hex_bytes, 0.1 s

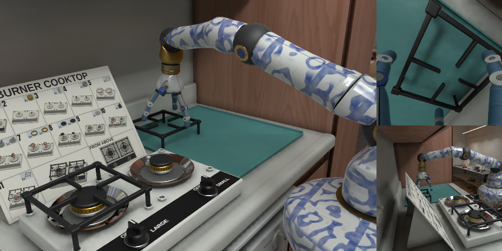R -71 387 1093, -8 99 7, -74 -10 67, 142, tips 0 -82 147, 71 41 147, -71 41 146. Base. Camera 472, -1 36 93, 100 2 0

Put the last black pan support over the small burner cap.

80C80484F800800800000800800800800800800800800800800800800
